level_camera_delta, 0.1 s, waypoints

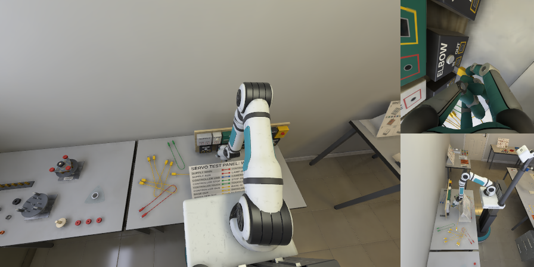R 153 979 549, -10 89 45, -49 35 -80, 20, tips 0 32 89, 11 -7 144, -1 -8 125, -11 9 145, 16 5 105. Base. Camera 1876, 0 80 60, 100 0 0

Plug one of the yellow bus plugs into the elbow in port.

R499507502500500500499t500497510i485509489m489492482r514488488l504502489 B500500500
